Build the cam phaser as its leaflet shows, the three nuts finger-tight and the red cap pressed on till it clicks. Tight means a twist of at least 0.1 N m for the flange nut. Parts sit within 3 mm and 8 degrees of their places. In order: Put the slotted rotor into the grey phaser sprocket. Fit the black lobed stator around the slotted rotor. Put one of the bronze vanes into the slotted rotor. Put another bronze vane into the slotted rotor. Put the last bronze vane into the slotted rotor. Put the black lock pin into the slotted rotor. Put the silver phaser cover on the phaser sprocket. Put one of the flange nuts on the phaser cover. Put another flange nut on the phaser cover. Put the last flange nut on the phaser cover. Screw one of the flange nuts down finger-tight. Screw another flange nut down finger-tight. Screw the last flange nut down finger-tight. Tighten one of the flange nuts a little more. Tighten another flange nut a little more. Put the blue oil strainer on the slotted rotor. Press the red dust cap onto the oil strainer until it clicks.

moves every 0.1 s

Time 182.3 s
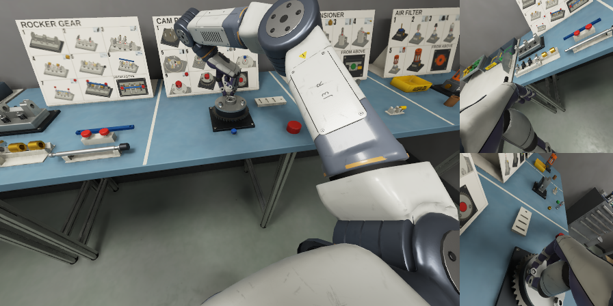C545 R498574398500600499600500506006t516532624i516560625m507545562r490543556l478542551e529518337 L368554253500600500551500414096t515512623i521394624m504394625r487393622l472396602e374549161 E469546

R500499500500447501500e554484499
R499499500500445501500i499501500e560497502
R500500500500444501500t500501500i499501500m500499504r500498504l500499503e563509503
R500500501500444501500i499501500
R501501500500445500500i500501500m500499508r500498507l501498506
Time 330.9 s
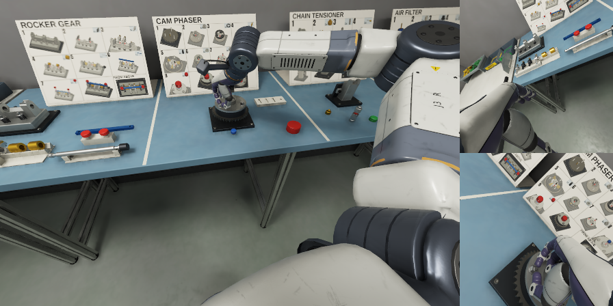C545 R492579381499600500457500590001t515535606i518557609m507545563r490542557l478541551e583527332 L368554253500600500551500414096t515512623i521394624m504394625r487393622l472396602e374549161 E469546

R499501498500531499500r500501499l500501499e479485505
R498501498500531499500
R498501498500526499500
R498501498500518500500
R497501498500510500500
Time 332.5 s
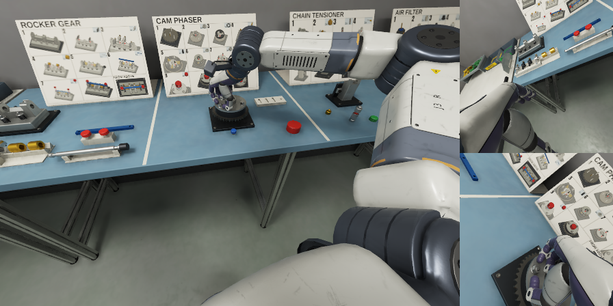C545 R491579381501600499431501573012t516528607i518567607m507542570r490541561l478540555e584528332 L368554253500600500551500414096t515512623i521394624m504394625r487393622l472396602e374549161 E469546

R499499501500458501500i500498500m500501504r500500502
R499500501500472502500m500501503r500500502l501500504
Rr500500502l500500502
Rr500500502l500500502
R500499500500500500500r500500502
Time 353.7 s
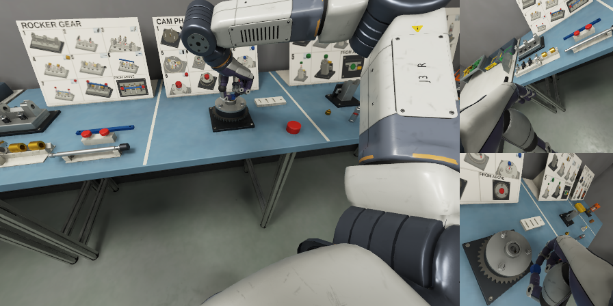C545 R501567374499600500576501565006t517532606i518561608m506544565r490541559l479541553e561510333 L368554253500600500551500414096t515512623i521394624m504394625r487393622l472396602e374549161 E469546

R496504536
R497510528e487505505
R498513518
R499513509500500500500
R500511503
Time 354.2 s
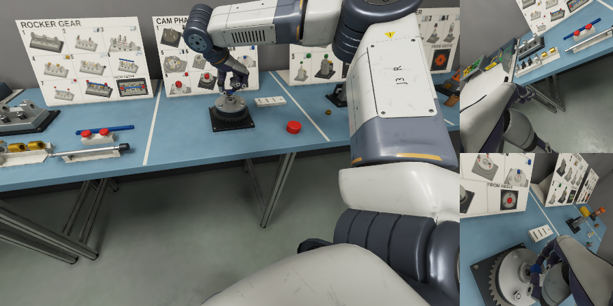C545 R500571387499600499576501565006t517532606i518561608m506545565r490542558l478541552e556513336 L368554253500600500551500414096t515512623i521394624m504394625r487393622l472396602e374549161 E469546

hold
R500501500501500500500
hold
hold
R500503499
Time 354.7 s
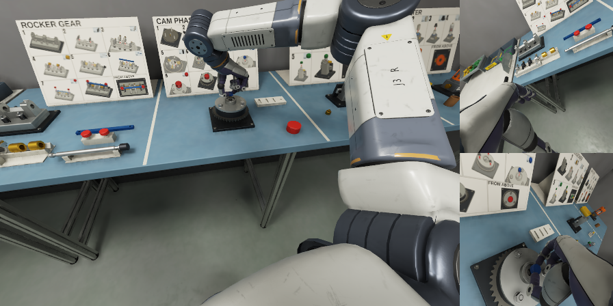C545 R500572387500600500576500565006t517532606i518561608m506545565r490542558l478541552e556514336 L368554253500600500551500414096t515512623i521394624m504394625r487393622l472396602e374549161 E469546

R500506499
R500507499
R500505500
R501504500
R501504500
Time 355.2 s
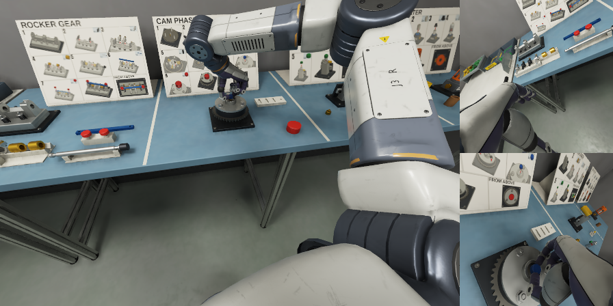C545 R500575387499600500576500565006t517532606i518561608m506545565r490542558l478541552e556515336 L368554253500600500551500414096t515512623i521394624m504394625r487393622l472396602e374549161 E469546

R500503500
hold
hold
hold
Rt500501499i500498499
Rt500500501i500499500
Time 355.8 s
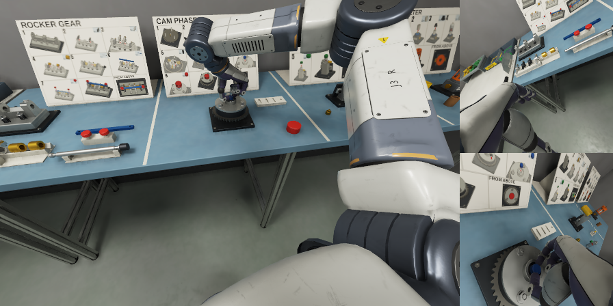C545 R500576387499600500576501565006t517532606i518561608m506545565r490542558l478541552e556515337 L368554253500600500551500414096t515512623i521394624m504394625r487393622l472396602e374549161 E469546

Rt500498500i500502500
Rt500495501i500504500
Rt499493500i499507499m500499502r500500502l500500502
Rm500499505r500499504l500498504
Rt500498499m500500506l500499503
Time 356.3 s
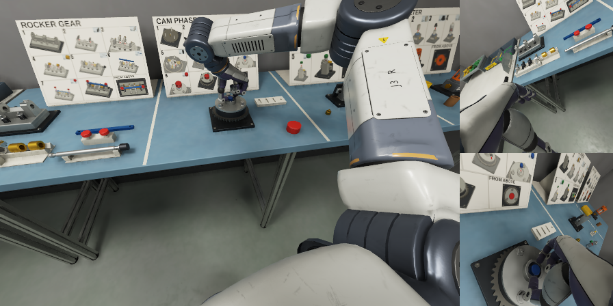C545 R500576387499600500576501565016t517525607i517568607m506544567r490541560l478541554e556515337 L368554253500600500551500414096t515512623i521394624m504394625r487393622l472396602e374549161 E469546

Ri500501500m500500506r500500504l501498503
R500497500m500500505r500501503l501499503
R500491500r500500502
R500484500r500500502
R500481500l500500502
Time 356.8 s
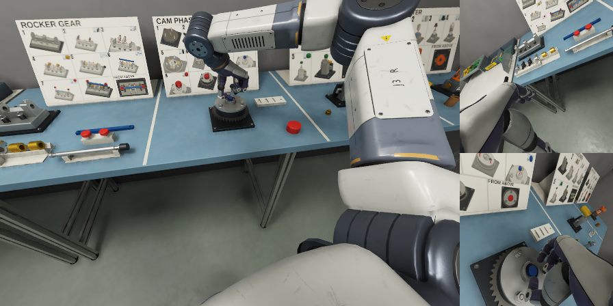C545 R500572387499600500576501565016t517525606i517569607m506544574r490541564l479539558e556514336 L368554253500600500551500414096t515512623i521394624m504394625r487393622l472396602e374549161 E469546

R500485500
R500492500r500499501l500500501
hold
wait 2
Rt500500501i500501502m500500501
Rt501494509i500508511m499501512
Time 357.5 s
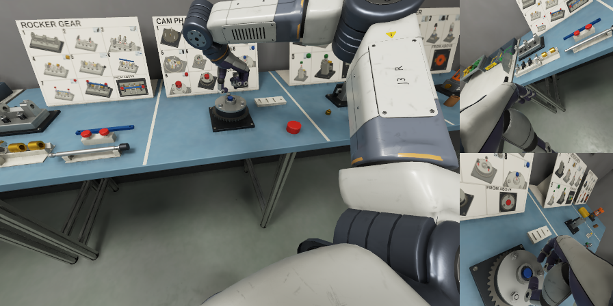C545 R500568387499600500576501565016t517525606i517569608m506544574r490540566l479539560e556513335 L368554253500600500551500414096t515512623i521394624m504394625r487393622l472396602e374549161 E469546

Rt502481517i501522518m498514535
Rt499469516i504531514m499544547
Rt498469508i505524506m501558538
Rt498481501i505511500
Rt498492498i504506499m501525502
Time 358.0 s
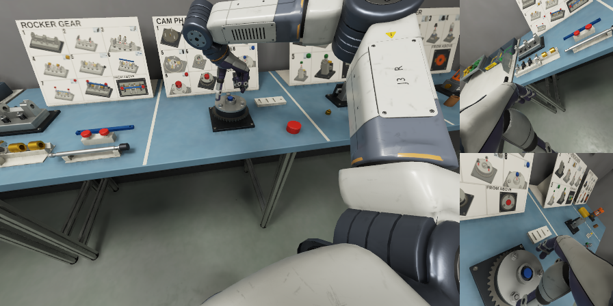C545 R500568387499600500576501565094t517490624i522602625m506597626r490540566l479539560e556513335 L368554253500600500551500414096t515512623i521394624m504394625r487393622l472396602e374549161 E469546

Rm500510499
Ri501503499
Rt499501501i500498501m500499500
R506498498t500518502i500485501m500488500
R515494495i500485501
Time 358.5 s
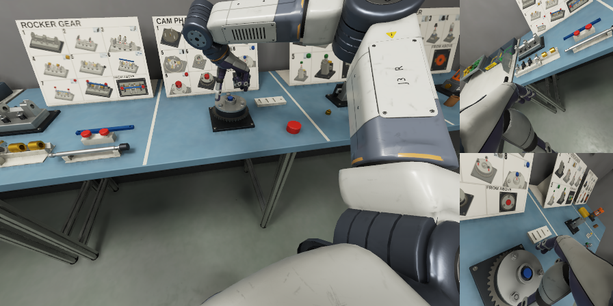C545 R501568387500600500576500565095t515492624i524601626m506602625r490540566l479539560e557513335 L368554253500600500551500414096t515512623i521394624m504394625r487393622l472396602e374549161 E469546

R528493491i500488500m500489500e528496492
R538495487t500508500i500491500m500488500e538498489
R545498485i500495500m500490500e545503487
R547500485i500496500m500495500
R548501485i500501500
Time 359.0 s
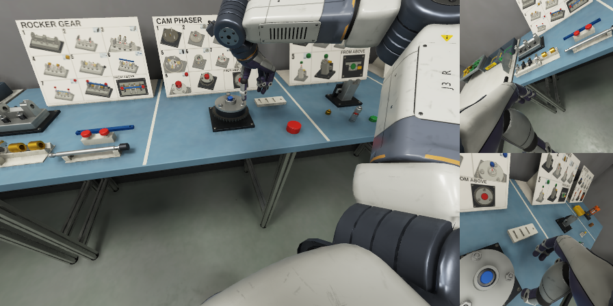C545 R520566381499600500576500565061t515509625i524585626m506585625r490540566l479539560e577513330 L368554253500600500551500414096t515512623i521394624m504394625r487393622l472396602e374549161 E469546

R548500484t500505500i500498500m500499500r500500499l500500498
R548500484t500498500i500501500m501500500r500500501l501500500
R548500484t500502500i500497500m500497500r500500499l500500499
R544503486t500499500i500500499m500499500r500500501l500500501
R539509487t500505500i500498500m500497500r500500499l500500499
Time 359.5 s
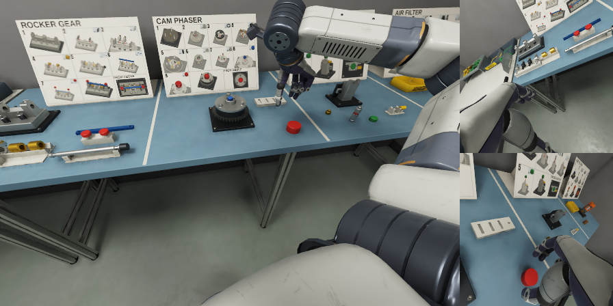C545 R545566372499600500576501565058t515511625i524584625m506584625r490540565l479539559e600526320 L368554253500600500551500414096t515512623i521394624m504394625r487393622l472396602e374549161 E469546

R530516490t500507499i500497500m500497499r500500497l501500498
R518521494t500499500i500500501m500500499r500500501l500500501
R509522498i500501500m500501500r500500501l500500501
R503519499
R500512500
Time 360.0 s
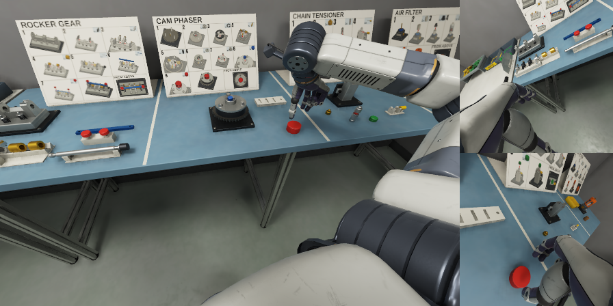C545 R554576369499600500576501565058t515511625i524584626m506583625r490540566l479539559e609538315 L368554253500600500551500414096t515512623i521394624m504394625r487393622l472396602e374549161 E469546

hold
hold
R500501500
R500509500
R501518500e501511501
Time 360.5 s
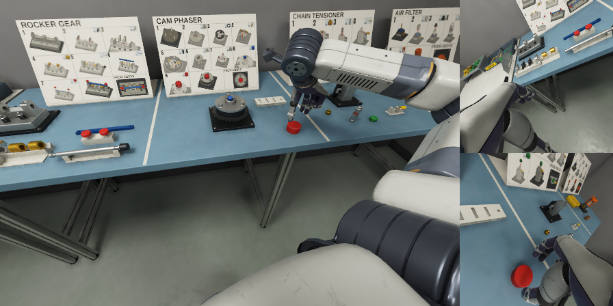C545 R554579369500600500576501565058t515510625i524584625m506583625r490540566l479539559e609538315 L368554253500600500551500414096t515512623i521394624m504394625r487393622l472396602e374549161 E469546

R501522500
R500521500
R500516500
R500511500
R500506500
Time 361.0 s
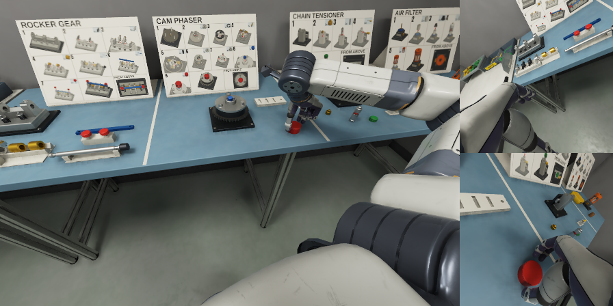C545 R554588369500600500576501565058t515510625i524584625m506583625r490540566l479539559e609542315 L368554253500600500551500414096t515512623i521394624m504394625r487393622l472396602e374549161 E469546

hold
hold
hold
Rt500503499i500495500m500495500
hold
Rt500504500i500495500m500495500
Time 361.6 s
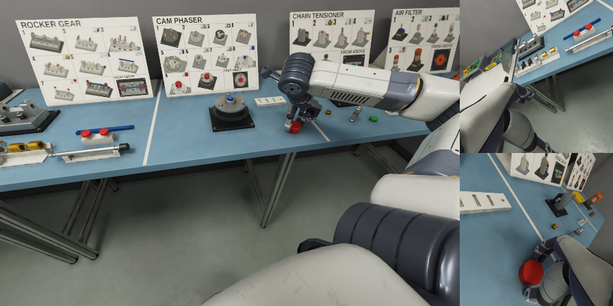C545 R554589369499600500576501565051t515513624i524580625m506579625r490540566l479539559e609542315 L368554253500600500551500414096t515512623i521394624m504394625r487393622l472396602e374549161 E469546

Rt500504500i500495500m500495500
Rt500504500i500495500m500495500
Rt500504500i500495500m500495500
Rt500504500i500495500m500495500
Rt500499500i500495500m500495500
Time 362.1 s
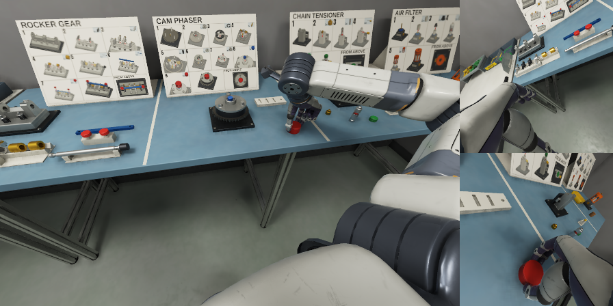C545 R554589369499600500576501565042t515517625i524574626m506573626r490540566l479539559e609542315 L368554253500600500551500414096t515512623i521394624m504394625r487393622l472396602e374549161 E469546

Rt500507499i500497499m500497499
Rt501523495i499491498m500491497r500501498l500501498
Rt503538489i498485496m500486494r500500497l501500497
Rt504540486i498482495m499483493l501501497
R500495500t504540486i498479494m499480492r500500497l501501498
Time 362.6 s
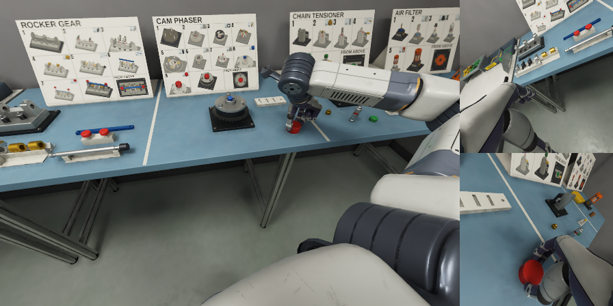C545 R554589369499600500576501565038t515520624i524573625m506572625r490540563l479540556e609542315 L368554253500600500551500414096t515512623i521394624m504394625r487393622l472396602e374549161 E469546

R500487500t504539486m499480493r500500497l500500498
R500475500l500500498
R500463500r500500497l500500498
R498455501
R496450501r500501497l500501498e491475503
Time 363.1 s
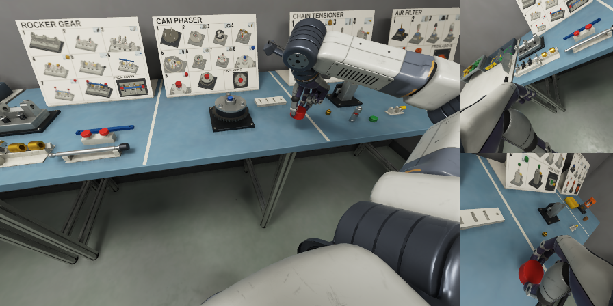C545 R554572369499600500576501565037t515520624i525572625m506572625r491540559l479540554e608539316 L368554253500600500551500414096t515512623i521394624m504394625r487393622l472396602e374549161 E469546

R486456504e484462505
R471467510
R458483514r499501499l500501498
R452494517
R451499517
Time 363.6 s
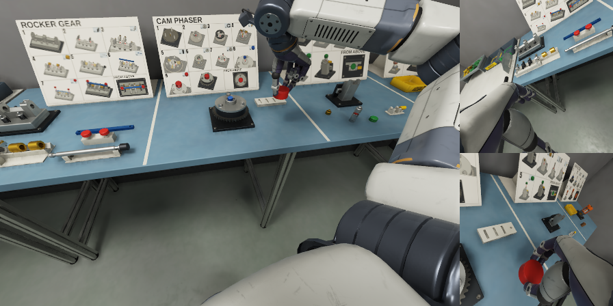C545 R536560376500600499576500564037t515520624i525572625m506572625r490542557l478542551e594520323 L368554253500600500551500414096t515512623i521394624m504394625r487393622l472396602e374549161 E469546

R450500517r500501499e453477519
R450500516e452481517
R450500516e451485515
R453501516
R457501515
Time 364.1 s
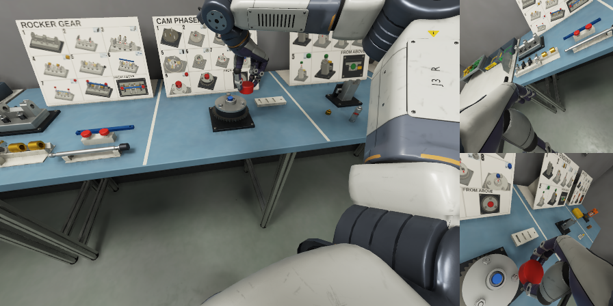C545 R510560384500600499576500564037t515520624i525572625m506572625r490542556l478542551e568511332 L368554253500600500551500414096t515512623i521394624m504394625r487393622l472396602e374549161 E469546

R464504512
R472509509
R483513506
R492514503
R498510501
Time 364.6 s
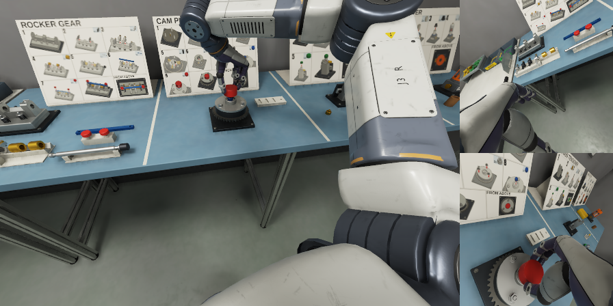C545 R499565388500600500576501565037t515520624i525572625m506572625r490542556l478542551e555513335 L368554253500600500551500414096t515512623i521394624m504394625r487393622l472396602e374549161 E469546

hold
hold
hold
R501503500499500499500
R501507500
R501508500
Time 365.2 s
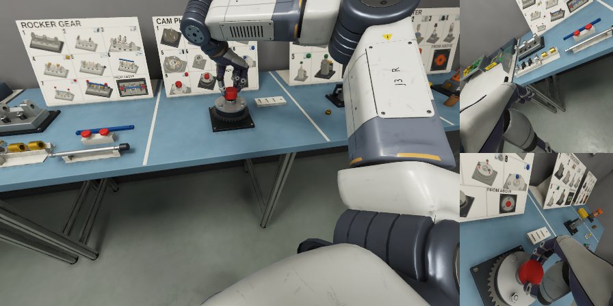C545 R500566388500600499576500565037t515520624i525572625m506572625r490542556l478542551e555514336 L368554253500600500551500414096t515512623i521394624m504394625r487393622l472396602e374549161 E469546

R500507500e499499500
R500506500
R500505500
hold
hold
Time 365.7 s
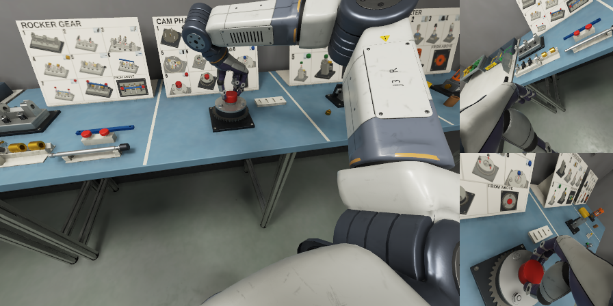C545 R500570388500600499576500565037t515520624i525572625m506572625r490542556l478542551e555514336 L368554253500600500551500414096t515512623i521394624m504394625r487393622l472396602e374549161 E469546

hold
R500502500
R500505500i496478494r500501500
R500507500
R500506500
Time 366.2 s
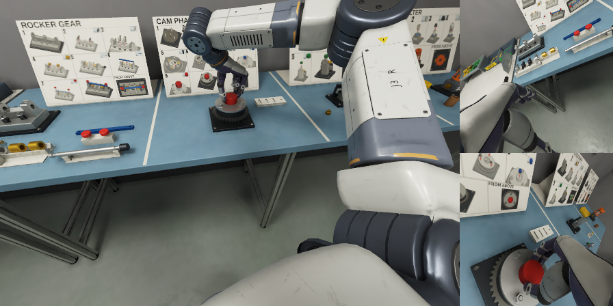C545 R500572388500600499576500565038t515520624i524572625m505572625r490543556l478542551e555515337 L368554253500600500551500414096t515512623i521394624m504394625r487393622l472396602e374549161 E469546

R500505500
R500506500
R500507500
R500508500
hold
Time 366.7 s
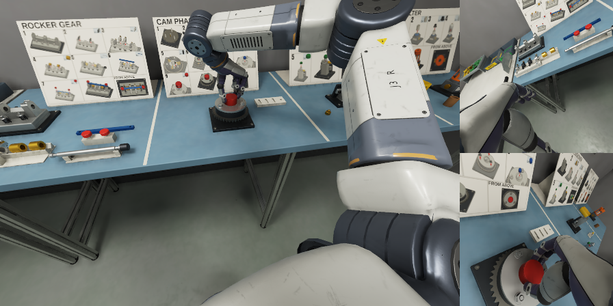C545 R500573388500600500576500564037t515520624i523573625m505572625r490543556l478542551e555516337 L368554253500600500551500414096t515512623i521394624m504394625r487393622l472396602e374549161 E469546

hold
R500505500
R500502501
R500499501
R500496500
hold
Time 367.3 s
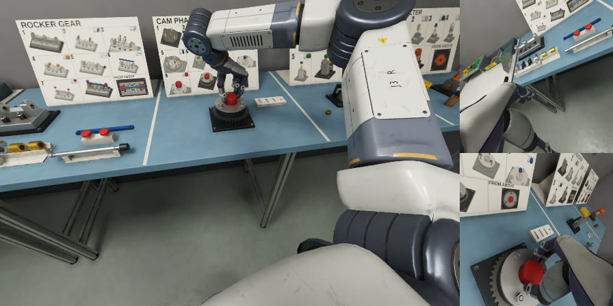C545 R500572387501600499576500565038t515519624i523572625m505572625r490543556l478542551e555515337 L368554253500600500551500414096t515512623i521394624m504394625r487393622l472396602e374549161 E469546

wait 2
R500498500t502530491i498484496m500485495
R500500500t501511498i499494499m500495498
Rt500499500i500501500m500501500
R500499500t500497500i500503500m500503500
R499492500t500496500i500505500m500505500
R499484500t500488500i500513500m500513500r500498503l500498504
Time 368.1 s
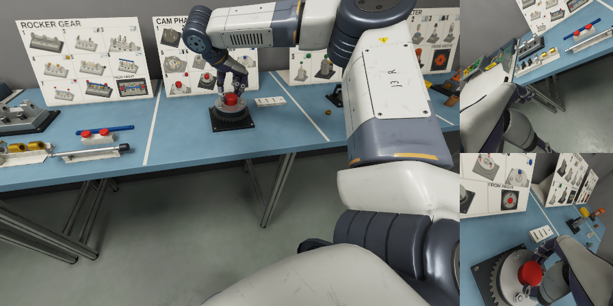C545 R500570388500600499576500564046t515515624i523577626m505576626r490543556l478542551e555515337 L368554253500600500551500414096t515512623i521394624m504394625r487393622l472396602e374549161 E469546

R500474499t500490500i500509500m501510500r500499503l500499503
R500468499t500495500r500498507l501498506e497486493
R500467500r500500504l501499503e496485492
R500471500t500502500i501500500r500500504l500500502
R500476500r500500502l500500502
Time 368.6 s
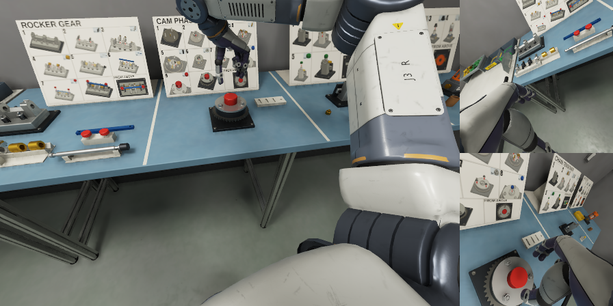C545 R500554388500600499576500565061t515508624i524585626m506585626r490541563l478540556e554509334 L368554253500600500551500414096t515512623i521394624m504394625r487393622l472396602e374549161 E469546

R500482500
R500490500r500500502
Rr500500502l500500502
Rr500499501
Rr500499501
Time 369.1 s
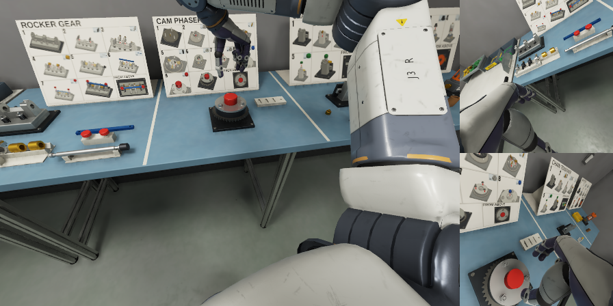C545 R500551388500600499576500565061t515509624i524585626m506585626r490541566l478539559e553507333 L368554253500600500551500414096t515512623i521394624m504394625r487393622l472396602e374549161 E469546

hold
hold
hold
hold
hold
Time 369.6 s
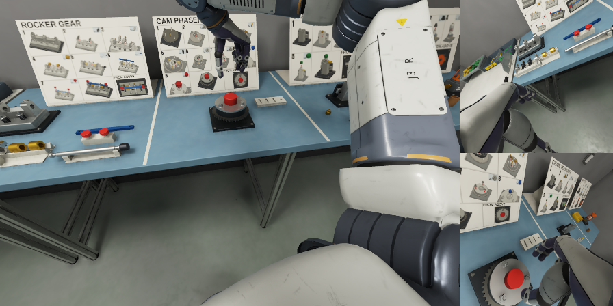C545 R500551388500600499576500565061t515509624i524585626m506585626r490540566l478539560e553507333 L368554253500600500551500414096t515512623i521394624m504394625r487393622l472396602e374549161 E469546

done
